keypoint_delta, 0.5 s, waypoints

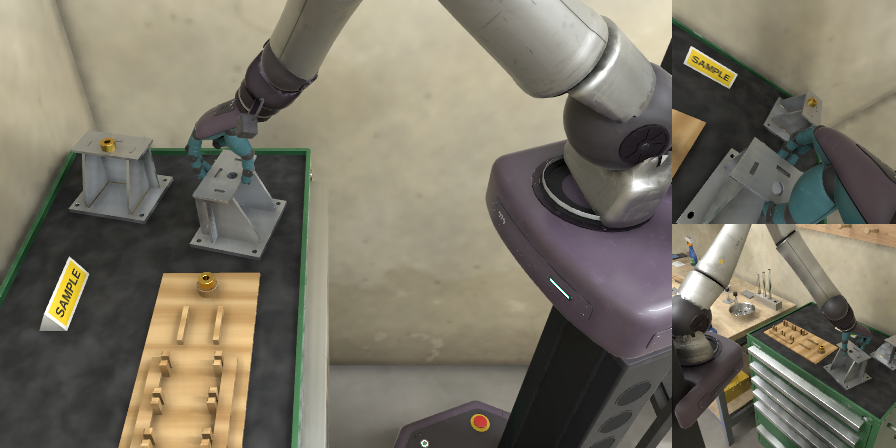R -172 608 755, 0 100 4, -97 -1 25, 54, tips 15 12 124, 24 81 126, 6 81 126, -10 43 56, -22 42 51. Base. Camera 720, 0 69 72, 100 0 0

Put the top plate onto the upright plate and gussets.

R500501500485500504514501496t501510499i499494499m501495498r500499500l500500500 B500500500
